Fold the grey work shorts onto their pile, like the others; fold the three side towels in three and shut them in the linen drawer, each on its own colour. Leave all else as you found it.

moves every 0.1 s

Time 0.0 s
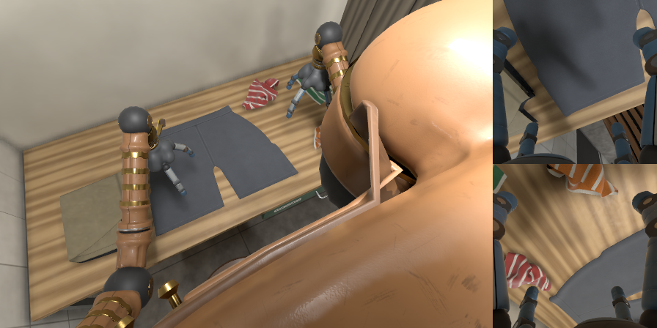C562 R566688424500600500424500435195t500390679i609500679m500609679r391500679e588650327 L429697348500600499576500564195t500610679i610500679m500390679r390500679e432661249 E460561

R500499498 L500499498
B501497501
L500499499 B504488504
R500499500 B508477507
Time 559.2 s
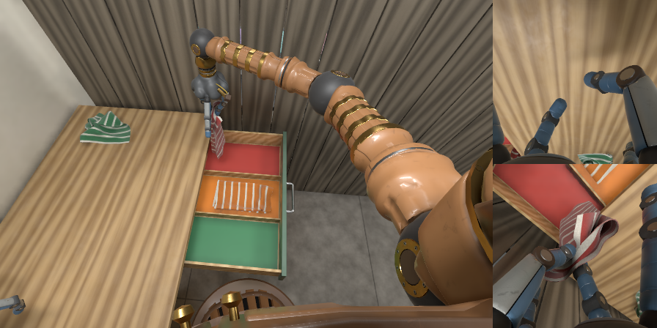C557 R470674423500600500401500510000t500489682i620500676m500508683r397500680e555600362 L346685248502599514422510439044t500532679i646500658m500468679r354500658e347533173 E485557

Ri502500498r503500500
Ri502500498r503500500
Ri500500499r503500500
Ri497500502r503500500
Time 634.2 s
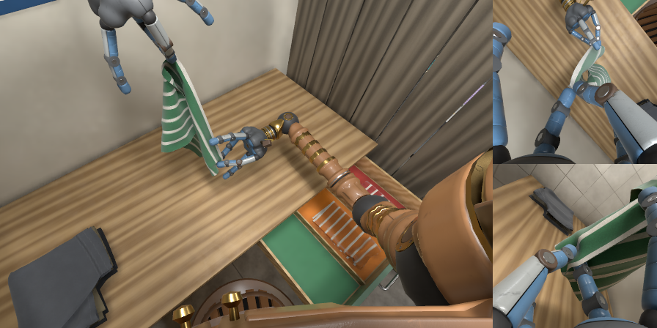C557 R480674362415511448448500585000t500490682i616500677m498508683r384500677e590658306 L460576367523596518563499422000t500510681i616500677m504491681r385500677e362551304 E485557

hold
hold
R500499499 L499499499
R501499502502500498500 L496502498
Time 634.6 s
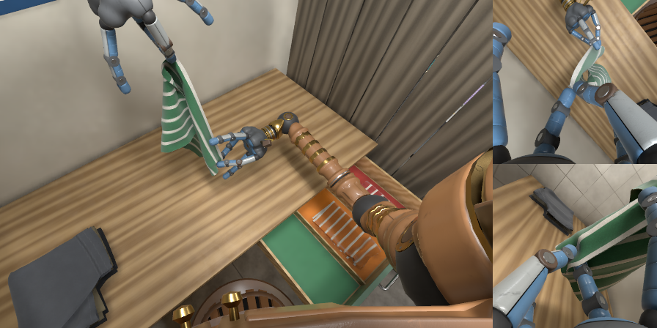C557 R480674362415511448448500585000t500490682i616500677m498508683r384500677e590658306 L459576367523596518563499422000t500510681i616500677m504491681r385500677e362551304 E485557

R502498506503500496500 L491505497
R502497510505499493500 L486508496499500501500
R503498513506499491500 L482511495e490506490
R504498515507499490500 L481512494499501501500
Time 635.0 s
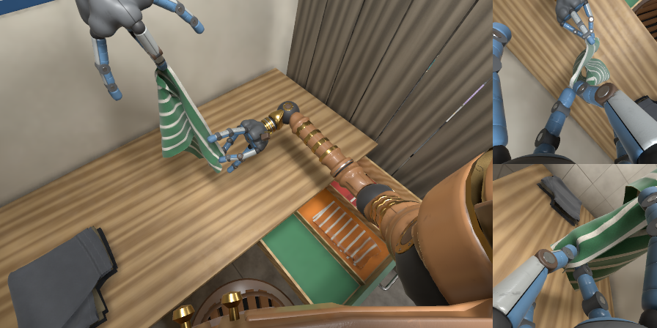C557 R482673368418525449447500585000t500491682i616500677m498508683r384500677e592653312 L453580366522596517562499422000t500510681i616500677m504491681r385500677e359553300 E485557

R504498515507500490500 L481512493
R504497517507500490500e507478524 L481514493499500502500
R505497518507499490500 L482515493499500502500
R507496518507499491500 L482515494
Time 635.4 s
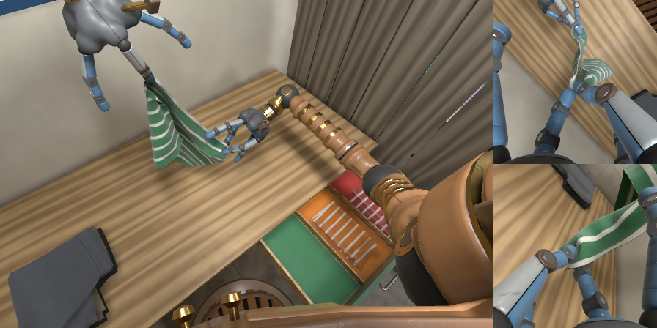C557 R484673376424542451445499584000t500491682i616500677m498509683r384500677e596645322 L444587363521597516562499421000t500510681i616500677m504491681r385500677e354558295 E485557

R506494516506500491500 L480516495499501501500
R506491516506500491500 L480517494499501502500
R505490516507500491500 L481517493
R504491515507499491500 L482517493499500501500
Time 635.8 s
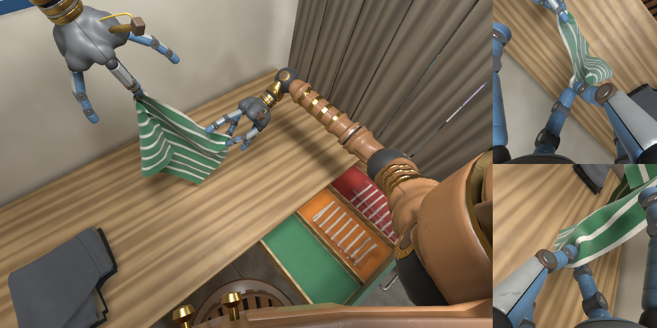C557 R487670384431557456445498583000t500491682i616500677m498509683r384500677e598637330 L435595361519597514561500421000t500510681i616500677m504491681r385500677e349564288 E485557

R503491515506499491500 L483518494e492510487
R503491515506500492500e499477521 L484519494500501501500
R503490515506500492500 L484519493499501502500
R503489514506500492500 L484519493
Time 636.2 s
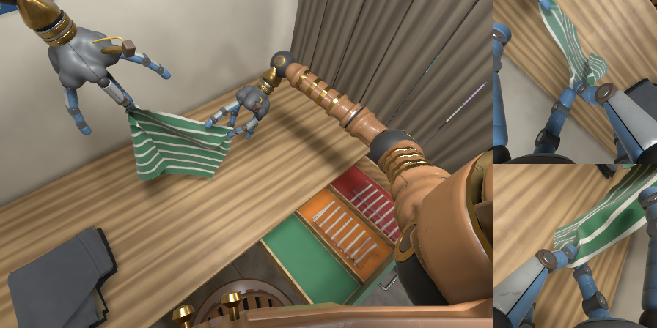C558 R488666392440569461444498583000t500491682i616500677m498508683r384500677e598627338 L428604359517598513560500420000t500510681i616500677m504491681r385500677e345570282 E485557

R502487515506499492500 L486519494e494510488
R500489513506499492500 L487522493500500501500
R499488513506500491500 L486521494500501502500
R500488512506500491500 L487521495499501502500
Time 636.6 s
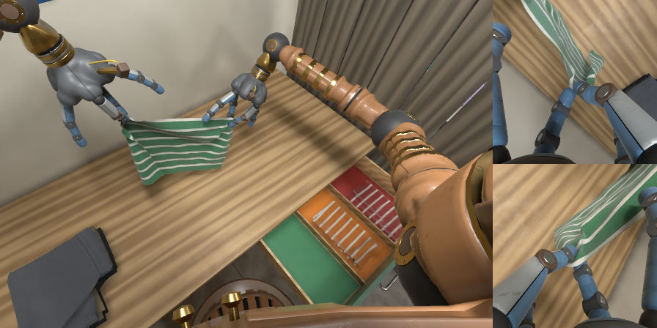C557 R489662399450580467443498582000t500491682i616500677m499508683r384500677e597617345 L421614357516598512559500420000t500510681i616500677m504491681r385500677e342575276 E485557

R500489512506499491500 L489522495
R500489513506499492500 L489523496499500501500
R500488513506500492500 L489523497e498511492
R500487511506500491500 L490523498500500501500
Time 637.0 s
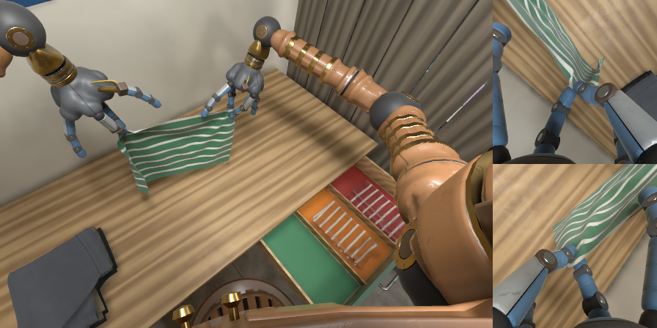C558 R489657405461588474442499581000t500491682i616500677m499508683r384500677e594608352 L416625356515598511559500419000t500510681i616500677m504491681r385500677e341581271 E485557

R499487510506499491500e487474515 L490523498500501502500
R496488510507499491500 L490523499499501502500
R494489510507499491500 L490523501
R493489509507499491500 L490523500500500501500
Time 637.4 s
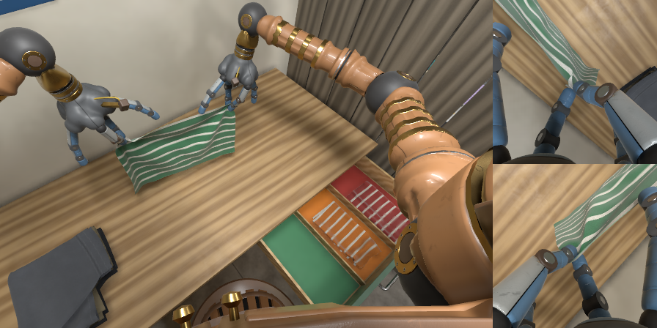C557 R487653410475595482440499580000t500491682i616500677m499509683r384500677e588598357 L411636356513599509558500419000t500510681i616500677m504491681r385500677e340587268 E485557

R493489509507500490500 L490523499500500502500
R493489509507500490500 L491522500
R494490509507499491500 L492522501499501501500e502507499
R495492508505499492500 L494517501
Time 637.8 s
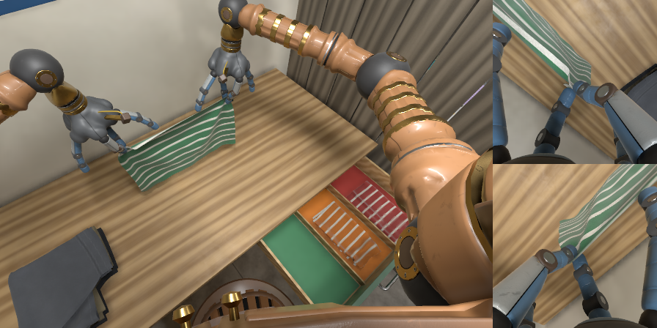C557 R485649415489599492440500580000t500491682i616500677m499508683r384500677e581589362 L407647357512599508558500418000t500510681i616500677m504492681r385500677e341592265 E485557

R497494506504500494500 L496511501500500502500
L499505499
hold
hold
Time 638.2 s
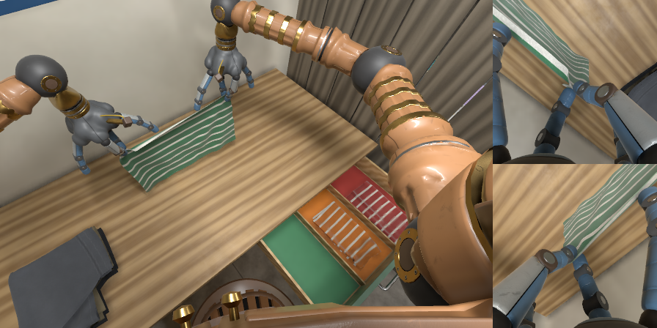C558 R484648416493600495440500580000t500491682i616500677m500508683r384500677e577586363 L406649357511599508558501418000t500510681i616500677m504492681r385500677e341593265 E485557

L501499499
hold
hold
L501499500
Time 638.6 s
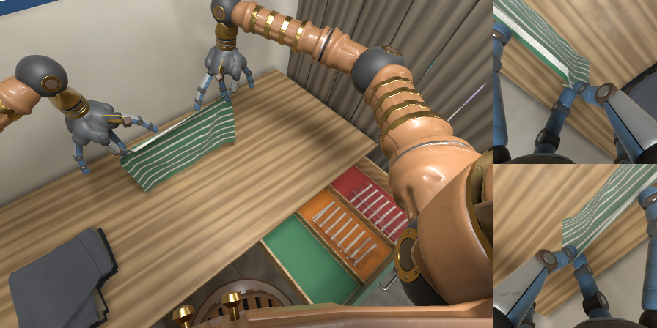C558 R484648416493600495440500580000t500491682i616500677m500508683r384500677e577586363 L406649357510599508558501418000t500510681i616500677m504492681r385500677e341593265 E485557

R501499499 L502499500
R501499499
hold
hold
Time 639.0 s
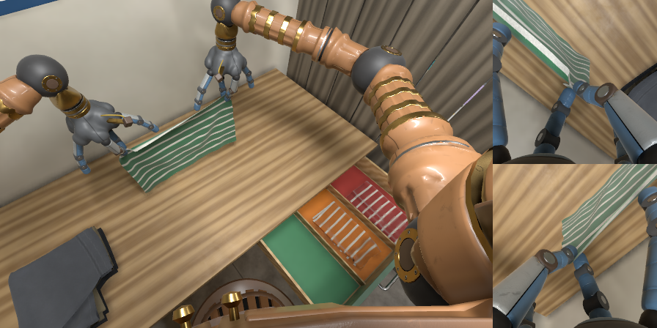C558 R484648416493600495440500580000t500491681i616500677m501508683r384500677e577586363 L406649357510599508558501418000t500510681i616500677m504492681r385500677e341593265 E485557

hold
hold
hold
hold
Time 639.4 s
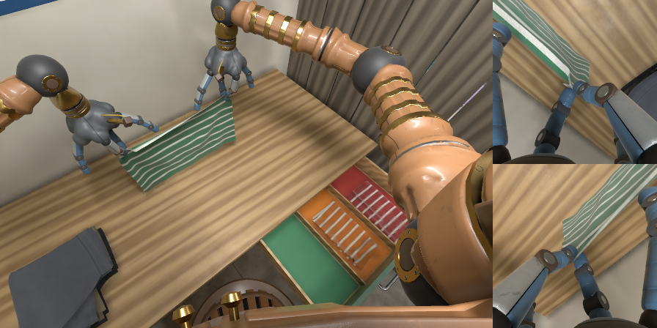C558 R484648416493600495440500580000t500492681i616500677m501509683r384500677e577586363 L406649357510599508558501418000t500510681i616500677m504492681r385500677e341593265 E485557

hold
hold
hold
hold
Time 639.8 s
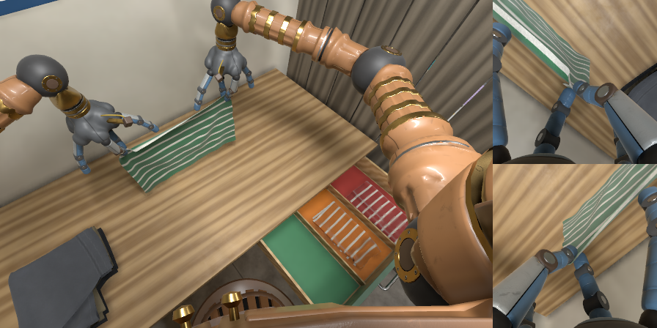C558 R484648416493600495440500580000t500492681i616500677m501509683r384500677e577586363 L406649357510599508558501418000t500510681i616500677m504492681r385500677e341593265 E485557

hold
hold
hold
hold
hold
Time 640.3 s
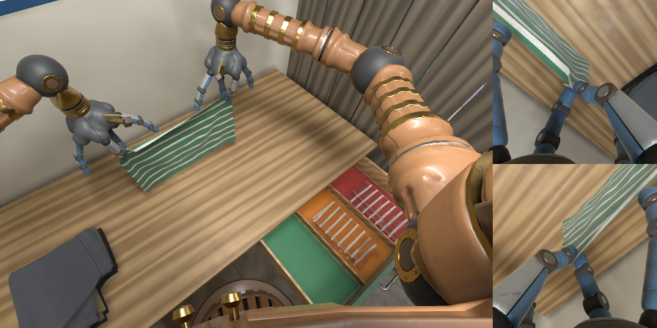C558 R484648416493600495440500580000t500492681i616500677m502509683r384500677e577586363 L406649357510599508558501418000t500510681i616500677m504492681r385500677e341593265 E485557

hold
hold
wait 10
R501504498501500500500 L501504499
R501511498 L501510499501500501500
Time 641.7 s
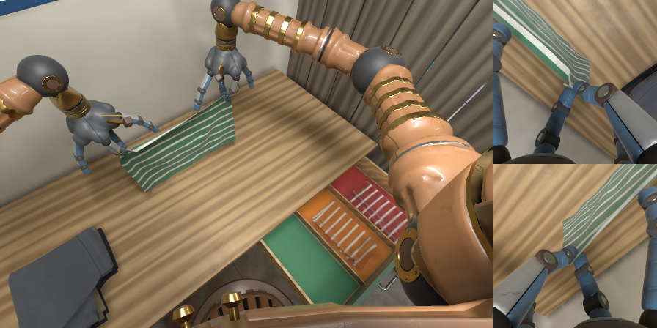C557 R484649416493600495440500580000t500492681i616500677m502509683r384500677e577587363 L406650357510599508558501418000t500510681i616500677m504492681r385500677e341593265 E485557

R502517496502499500500 L502516497501500503500
R504520494504499500500e506510497 L503521496501500504500
R507520492504500501500e511511495 L506521492501500504500e502507502
R510519489504500501500e514513493 L509518489502500504500e502506500
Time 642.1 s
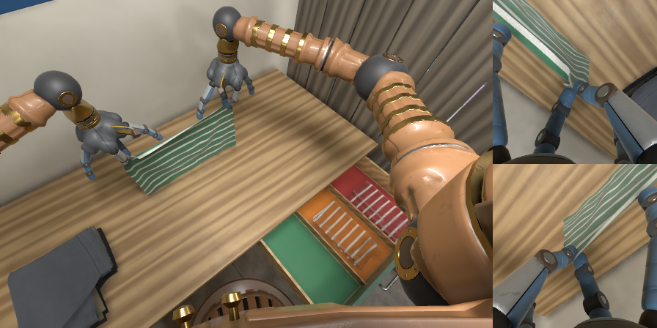C558 R485657414493600499439496579000t500492681i616500677m502509683r384500677e581591361 L408658355506599509558504418000t500510681i616500677m504492681r385500677e342596265 E485557

R511517486504500501500 L511516486502500504500e502507499
R512515483504500501500 L512516483502500504500
R512513483503501502500 L512514483502500504500
R514513483503500502500 L512512483501500504500
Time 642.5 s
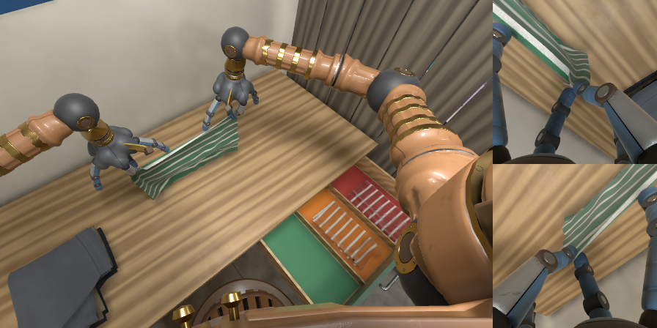C557 R490665408491599505440490579000t500492681i616500677m502509683r384500677e590597357 L412666349500599513557511419000t500510681i616500677m504492681r385500677e342600263 E485557

R514514483503500501500 L512512484501499504500
R513515483502500501500e516510490 L513514485501499503500
R512515483502500501500 L513515485501500502500
R512516483503500501500 L513516485501500502500
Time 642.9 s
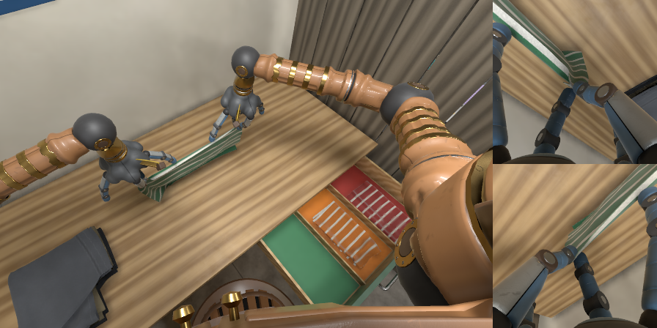C557 R495672401489599510440486579000t500492681i616500677m502508683r384500677e599603352 L417672343495599514557515419000t500510681i616500677m504492681r385500677e344604262 E485557

R511516484503500501500 L512516485501500503500e504508502
R511516486502500501500 L512515486502500503500e504507503
R511517486502500501500 L512515487502499503500
R512517486502500501500 L511516487501499502500
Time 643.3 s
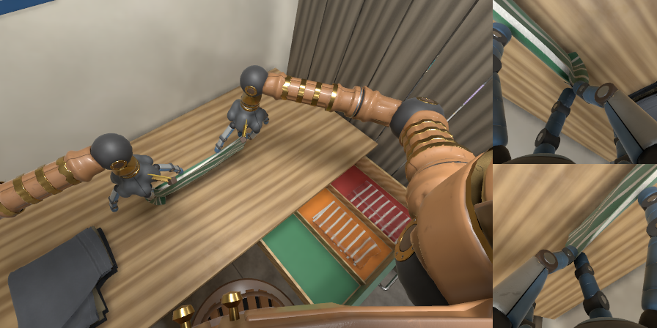C557 R500679395487598514440481578000t500492681i616500677m502509683r384500677e606609346 L422680337490598517557519420000t500510681i616500677m504492681r385500677e345608263 E485557

R512516487503500501500 L511516486501500502500
R511515487503501501500e513509487 L511516485502500503500
R511515485502501501500e512508487 L512516485502499503500
R511516485502500501500e512510486 L512517485502499502500
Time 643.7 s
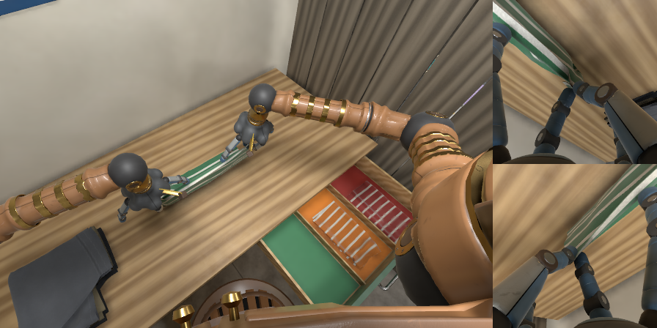C557 R505687389486597518441477577000t500492681i616500677m502509683r384500677e612614339 L427688331487597519557523421000t500510681i616500677m504492681r385500677e348614262 E485557

R511516485503500501500 L512517484502500502500
R512515485503500502500 L512516483502500502500
R512515485503500502500 L512515484502500503500
R512515485503500502500 L511515484503499503500e507510503
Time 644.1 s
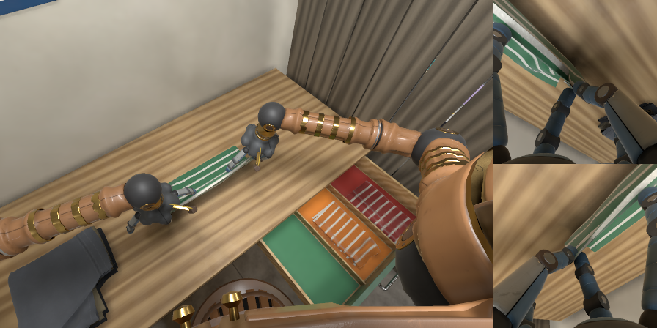C557 R509694383483596522442472576000t500492681i616500677m502509683r384500677e619619331 L432695325483596522556528422000t500510681i616500677m504492681r385500677e351620262 E485557

R511515485503500502500 L511516484503499502500
R511516486502500502500 L511516484503500502500
R512516485502500502500 L511515484503500502500
R513516484503500502500 L511515483503500502500
